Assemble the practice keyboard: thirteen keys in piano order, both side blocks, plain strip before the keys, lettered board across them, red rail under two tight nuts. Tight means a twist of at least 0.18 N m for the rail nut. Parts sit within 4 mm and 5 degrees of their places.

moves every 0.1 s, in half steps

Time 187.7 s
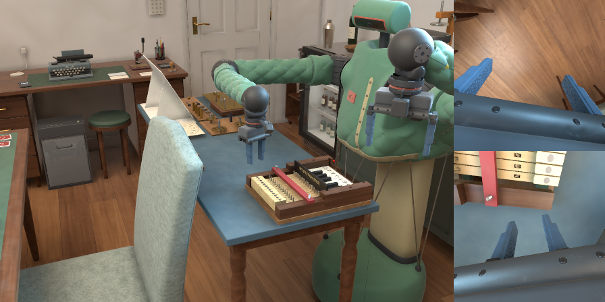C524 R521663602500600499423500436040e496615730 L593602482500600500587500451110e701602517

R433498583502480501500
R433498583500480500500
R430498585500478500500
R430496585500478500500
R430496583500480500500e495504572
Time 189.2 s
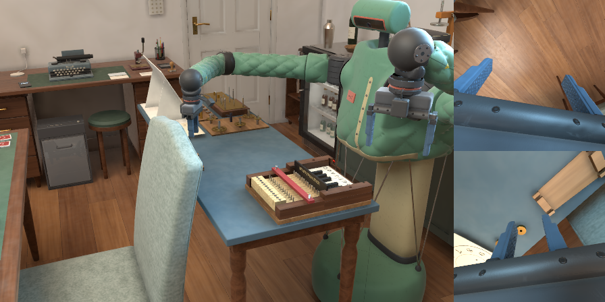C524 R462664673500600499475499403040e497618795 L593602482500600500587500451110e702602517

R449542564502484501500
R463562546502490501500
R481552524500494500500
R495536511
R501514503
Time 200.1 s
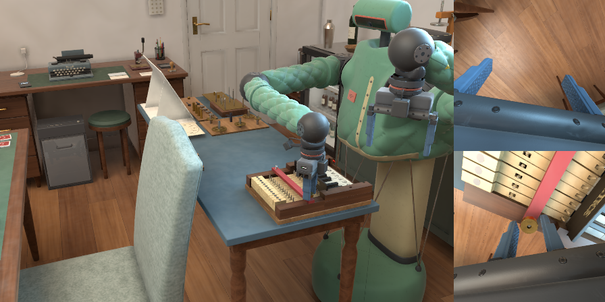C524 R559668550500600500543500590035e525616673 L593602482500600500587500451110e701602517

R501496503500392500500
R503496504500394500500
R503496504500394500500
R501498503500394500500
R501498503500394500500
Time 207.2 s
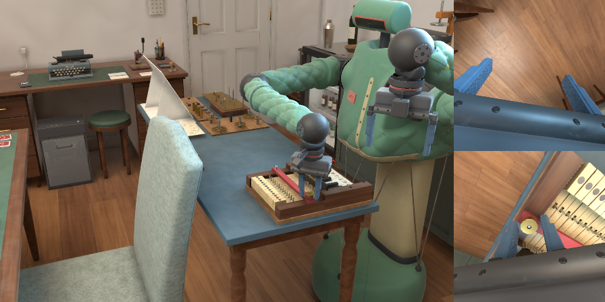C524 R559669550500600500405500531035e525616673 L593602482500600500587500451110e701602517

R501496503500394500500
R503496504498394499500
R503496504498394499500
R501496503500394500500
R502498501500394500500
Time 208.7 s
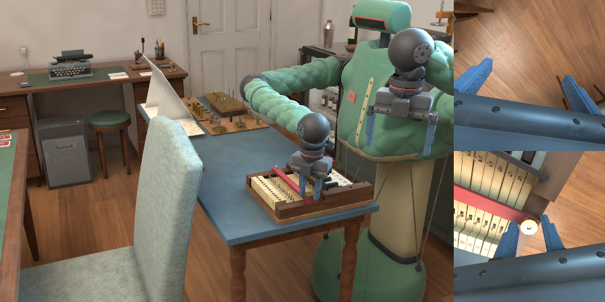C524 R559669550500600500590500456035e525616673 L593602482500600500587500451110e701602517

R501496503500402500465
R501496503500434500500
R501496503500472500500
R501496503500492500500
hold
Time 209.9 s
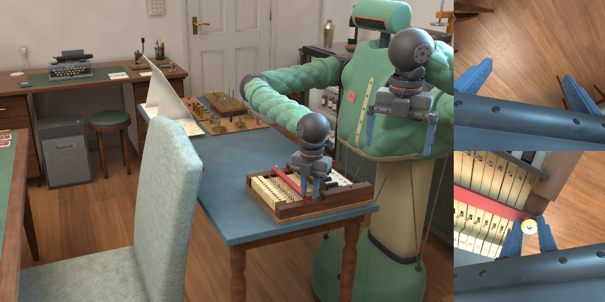C524 R559669550500600500579500438023e525616673 L593602482500600500587500451110e701602517

R501496503500606500500
R501496503500602500500
R501496503498604499500
R501496503498604499500
R501496503500602500500
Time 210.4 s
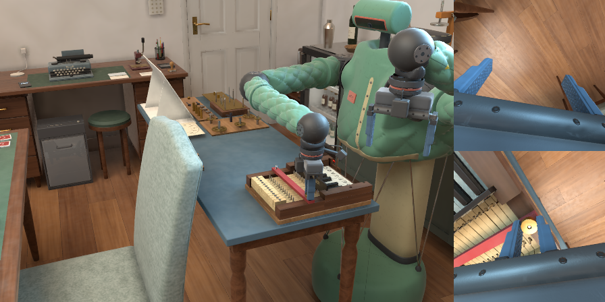C524 R559669550500600500502500400023e525615673 L593602482500600500587500451110e701602517

R501496503500604500500e511512488
R501496503500604500500
R500496504500604500500
R500496504500602500500
R500496504500602500500
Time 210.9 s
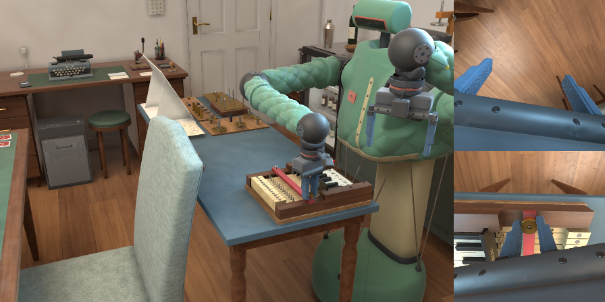C524 R559669550500600500418500442023e525614673 L593602482500600500587500451110e701602517

R500496504500604500500
R502496505500604500500
R502496505500604500500
R502496505500602500500
R502496505500604500500
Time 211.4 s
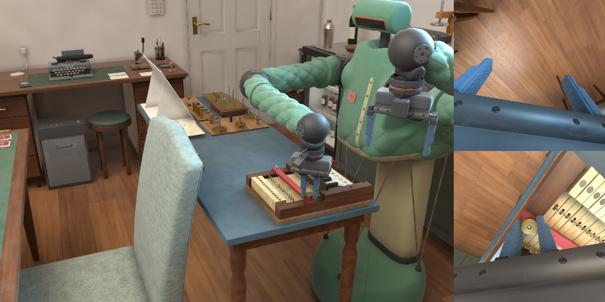C524 R559669550500600500411500545023e525613673 L593602482500600500587500451110e701602517

R502496505500604500500
R502496505500604500500e510510489
R503496504500604500500
R503496504500602500500
R503496504498604499500
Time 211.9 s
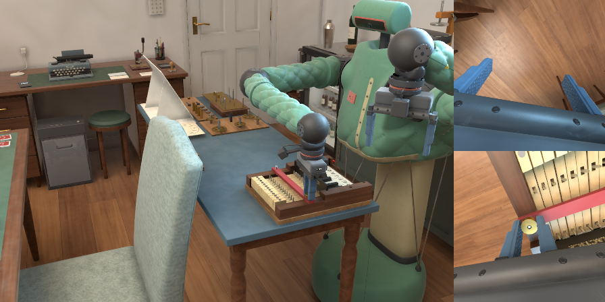C524 R559669550500600500487500599023e525612673 L593602482500600500587500451110e701602517

R503496504498604499500
R503496504500604500500
R503496504501604498500
R503496504501590498514
R503496504500532500512
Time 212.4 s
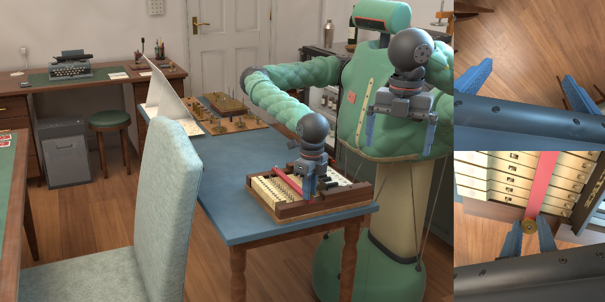C524 R559669550500600500568500573031e526609673 L593602482500600500587500451110e701602517

R503496504500464500500
R501496503500420500500
R499496502500402500500
R501498503500396500500
R501498503500396500500
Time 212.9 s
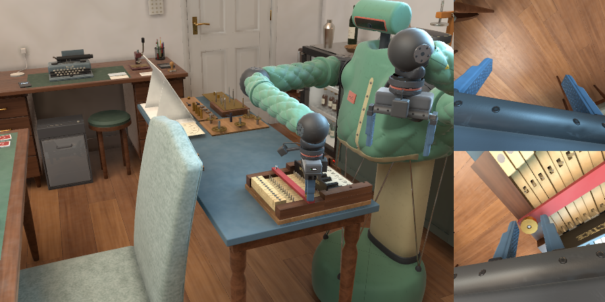C524 R559669550500600500495500600035e525611673 L593602482500600500587500451110e701602517

R501496503500394500500
R501496503500394500500
R503496504499394502500
R501496503497394501500
R501496503500396500500
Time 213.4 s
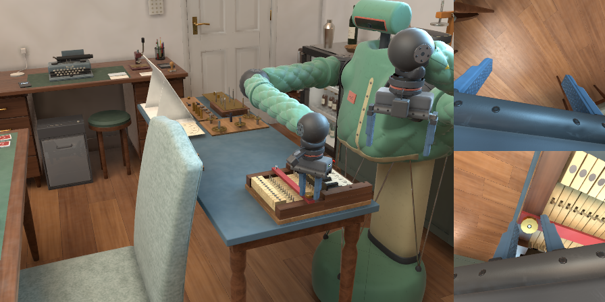C524 R559669550500600499413500549035e525612673 L593602482500600500587500451110e701602517

R501498503500394500500
R501498503500394500500
R501496503500394500500
R503496504500396500500
R503496504500396500500
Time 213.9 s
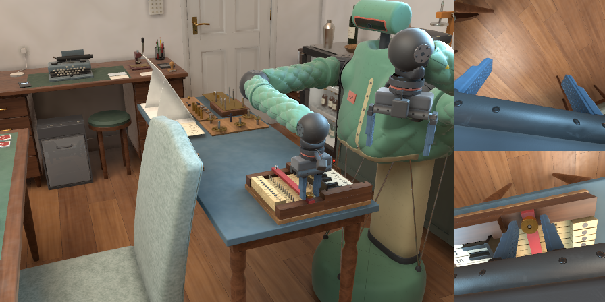C524 R559669550500600500412500453035e525614673 L593602482500600500587500451110e701602517

R501496503498394499500
R501496503498396499500
R501498503499396502500
R501498503499394502500
R501496503500392500500
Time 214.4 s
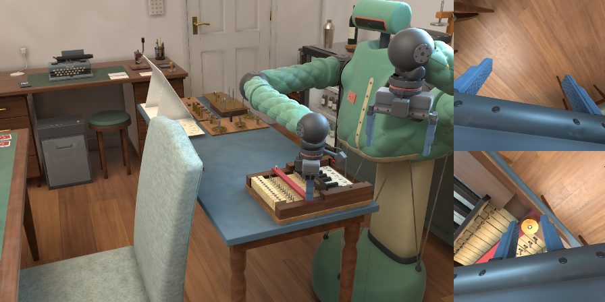C524 R559669550500600500492500400035e525615673 L593602482500600500587500451110e701602517

R501496503500394500500
R501496503500396500500
R501496503499394502500
R501496503499392502500
R501498503500394500500
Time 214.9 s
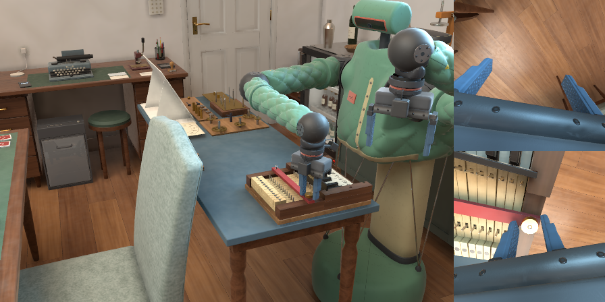C524 R559669550500600499579500439035e525615673 L593602482500600500587500451110e701602517

R501498503500394500500
R501496503500402500465
R503496504500436500500
R504496502500472500500
hold
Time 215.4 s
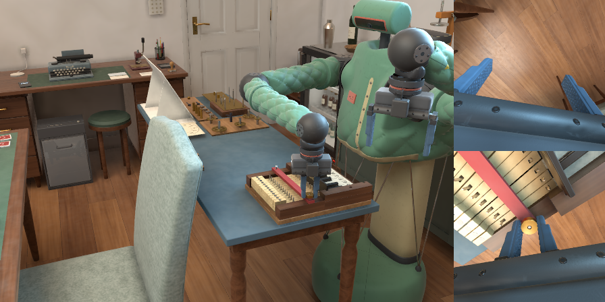C524 R559669550501600500600499496024e525616673 L593602482500600500587500451110e701602517

R501496503
R501496503499500502500
hold
hold
hold
R501496503500544500500e511512488
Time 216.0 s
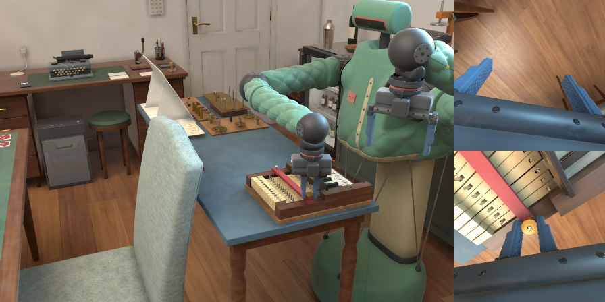C524 R559669550500600500600500492023e525616673 L593602482500600500587500451110e701602517

R501496503500588500500
R501496503500604500500
R501496503500604500500
R501496503500604500500
R501496503500604500500
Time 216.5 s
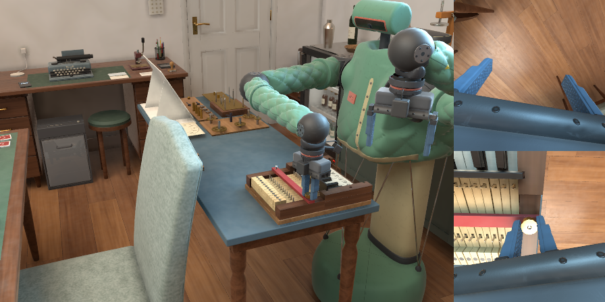C524 R559669550500600500549500413023e525615673 L593602482500600500587500451110e701602517

R501496503500604500500e511510488
R501496503500604500500
R501496503500604500500
R501496503500602500500
R501496503500604500500
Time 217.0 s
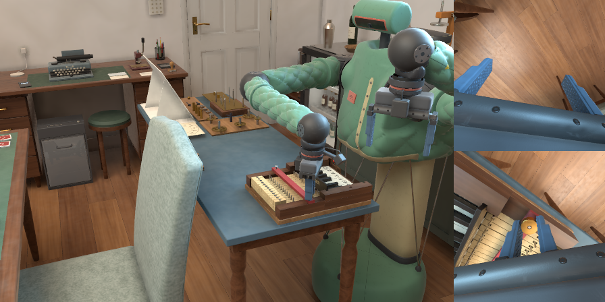C524 R559669550500600500456500410023e525615673 L593602482500600500587500451110e701602517

R501496503500604500500
R500496504500604500500
R500496504500604500500
R500496504500606500500e510510489
R500496504500602500500
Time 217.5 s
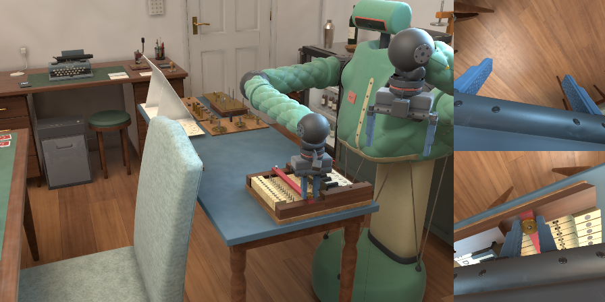C524 R559669550500600500401500488023e525614673 L593602482500600500587500451110e701602517

R500496504500602500500
R500496504500604500500
R500496504500604500500
R500496504500604500500
R502496505500606500500e510510485
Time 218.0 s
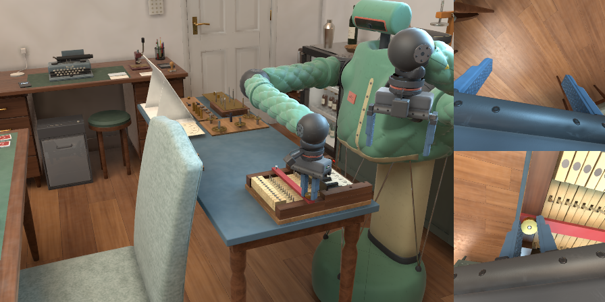C524 R559669550500600500434500575023e526612673 L593602482500600500587500451110e701602517

R502496505500604500500
R503496504500604500500
R503496504500602500500
R503496504500602500500
R503496504500602500500
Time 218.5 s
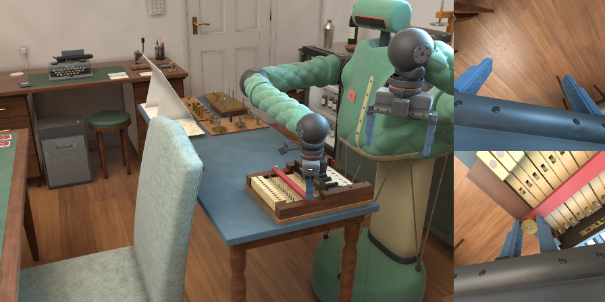C524 R559669550500600500526500596023e525611673 L593602482500600500587500451110e701602517

R503496504500602500500
R503496504500592500515
R501496503500530500512
R501496503500462500500
R501496503500422500500
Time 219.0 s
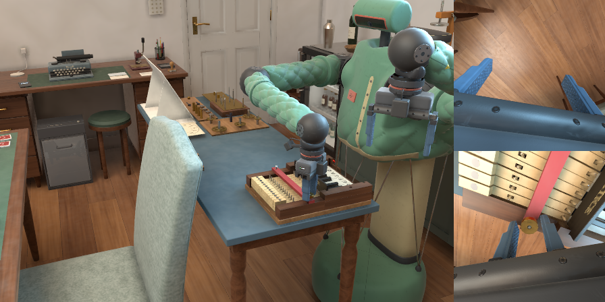C524 R559669550500600500551500586035e525610673 L593602482500600500587500451110e701602517

R501496503500402500500
R501496503500394500500
R501496503500394500500
R501496503499396502500
R501498503497396501500
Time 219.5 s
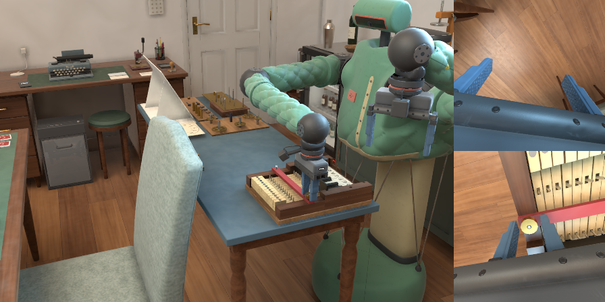C524 R559669550500600500456500590035e525611673 L593602482500600500587500451110e701602517

R503498504500396500500
R503496504500394500500e511520488
R501496503500394500500
R501498503500394500500
R502494501500394500500
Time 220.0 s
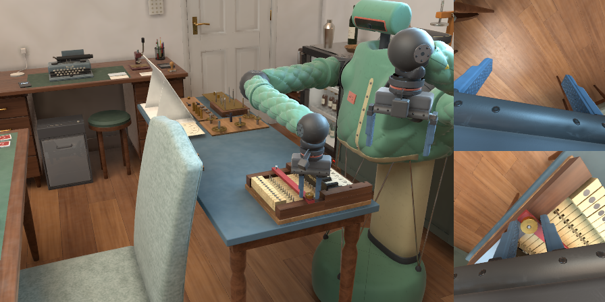C524 R559669550500600500401500511035e525613673 L593602482500600500587500451110e701602517

R503496504500396500500
R501496503500392500500
R501498503500392500500
R501498503500394500500
R501496503500396500500
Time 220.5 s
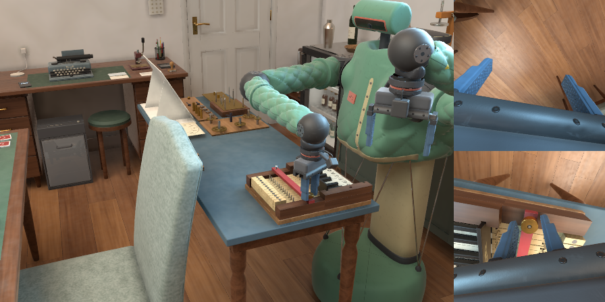C524 R559669550500600500437500422035e525614673 L593602482500600500587500451110e701602517

R501496503500394500500
R501498503500396500500
R501498503500394500500
R501496503500394500500
R501496503500392500500
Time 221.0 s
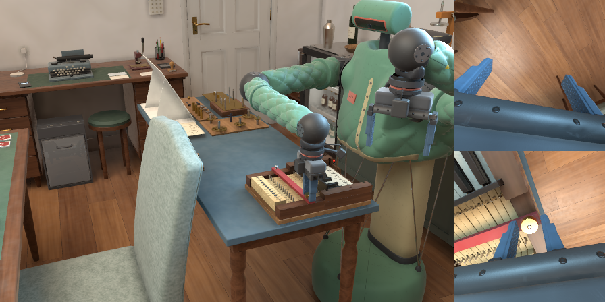C524 R559669550500600500531500405035e525615673 L593602482500600500587500451110e701602517

R501496503500394500500
R501496503500394500500
R501496503500394500500
R503496504500396500500
R503496504500402500465
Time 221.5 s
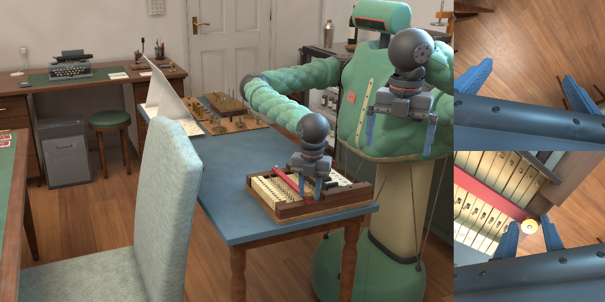C524 R559669550500600500594500465035e525616673 L593602482500600500587500451110e701602517

R501496503500434500500
R501498503500472500500
hold
hold
hold
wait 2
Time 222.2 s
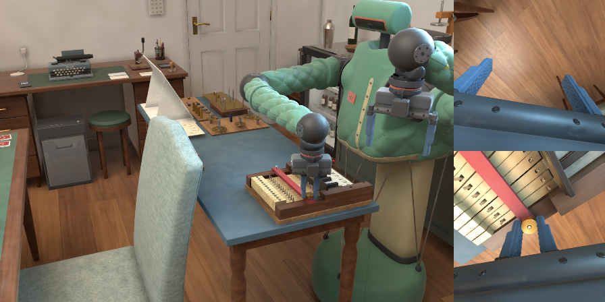C524 R559669550500600500600500495023e525616673 L593602482500600500587500451110e701602517

R501498503500544500500
R501498503500586500500
R501498503499602502500e510510489
R501498503500604500500
R501498503500602500500
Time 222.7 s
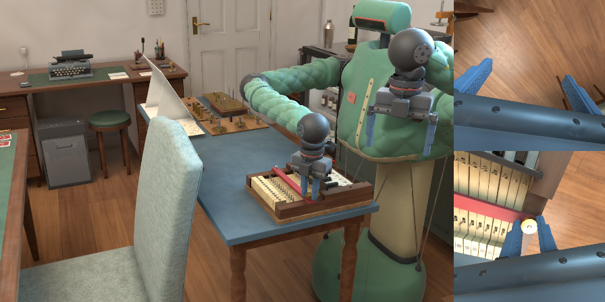C524 R559669550500600500573500431023e525616673 L593602482500600500587500451110e701602517

R501498503500604500500
R501498503500606500500
R501498503500604500500
R501498503500604500500
R501498503500604500500e510510489
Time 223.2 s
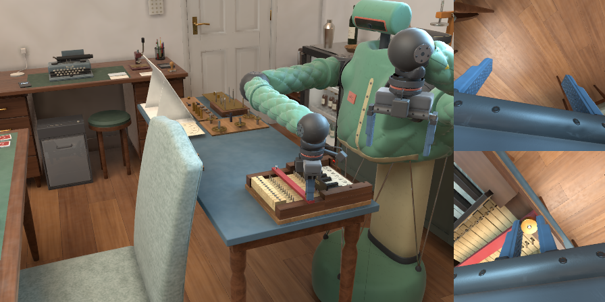C524 R559669550500600500493500400023e525615673 L593602482500600500587500451110e701602517

R501498503500602500500
R500498504500604500500
R500498504500604500500
R500498504500604500500
R500498504500604500500e510508489
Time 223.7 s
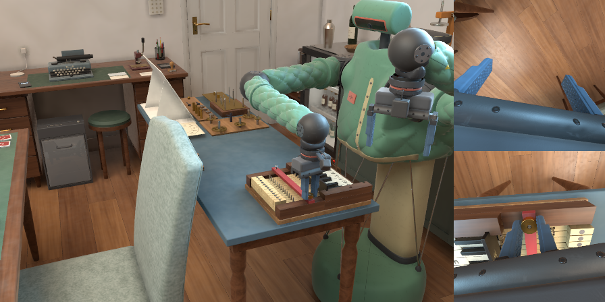C524 R559669550500600500409500459023e525614673 L593602482500600500587500451110e701602517

R500498504500604500500
R500498504500606500500
R500498504500606500500
R500498504500604500500e511510483
R502498505500602500500
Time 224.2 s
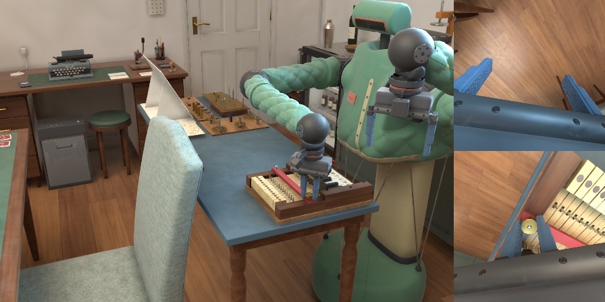C524 R559669550500600500415500553023e525613673 L593602482500600500587500451110e701602517

R503498504500606500500
R501496503500482500500 L503496504
hold
hold
hold
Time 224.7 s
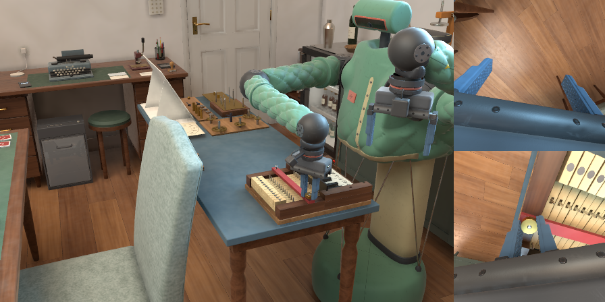C524 R559669550500600500421500562023e525613673 L593602482500600500587500451110e701602517

hold
R501496503500522500500
R500496504500542500500
R500496504500534500500
hold
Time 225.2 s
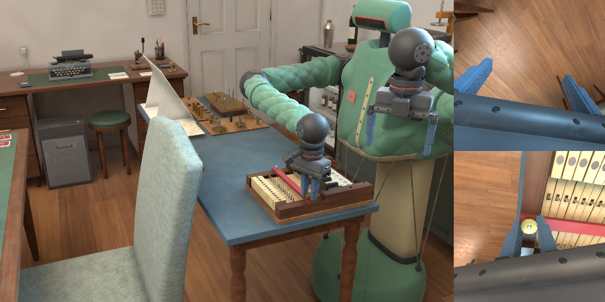C524 R559669550500600500435500576023e525613673 L593602482500600500587500451110e701602517

hold
R501496503500502500514
R501496503500502500512
hold
hold
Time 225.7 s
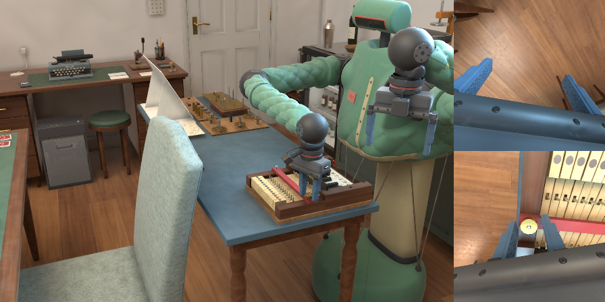C524 R559669550500600500436500577035e525613673 L593602482500600500587500451110e701602517

hold
R503486504
R500474504
R493470514499494502500
R484474528500488500500
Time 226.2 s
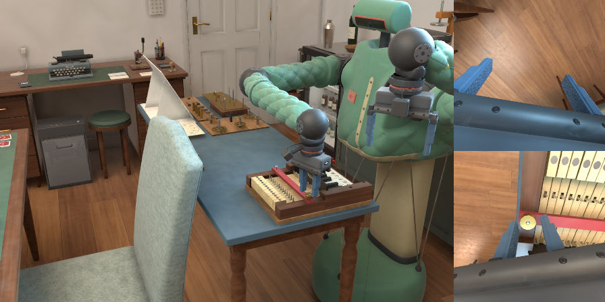C524 R558666551500600500435500576035e524611674 L593602482500600500587500451110e701602517

R466482550500480500500
R452488568500472500505
R443492581500468500500
R442494583500466500500
R441496584500464500500
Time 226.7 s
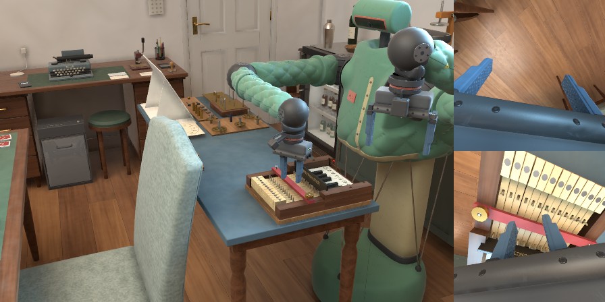C524 R545663569500600499417500556040e512610692 L593602482500600500587500451110e701602517

R445498582502464501500
R441498584502464501500
R441496584501464498500
R441496584501464498500
R441496584502464501500
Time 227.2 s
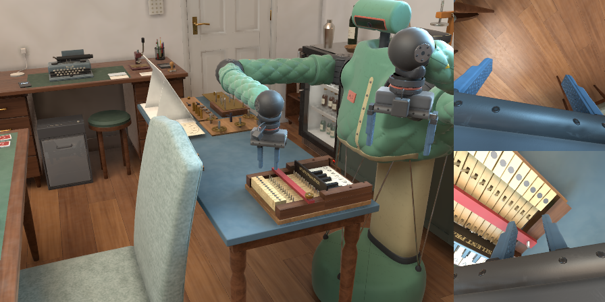C524 R531663589500600499404500528040e501611715 L593602482500600500587500451110e701602517

R440496586502464501500
R442496583500466500500
R439498584500464500500
R442498583501464498500
R441496584503464499500
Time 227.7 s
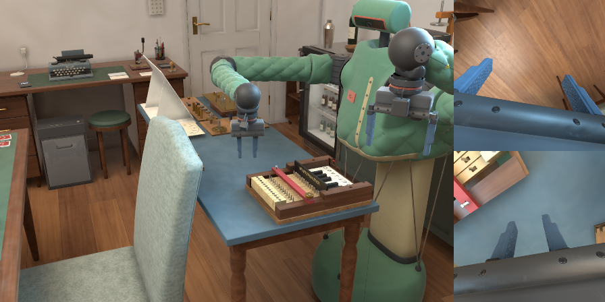C524 R513663614500600500400500490040e494613740 L593602482500600500587500451110e701602517

R442496583502466501500
R442496583500466500500
R441498584500464500500
R441498584500464500500
R441496584500464500500
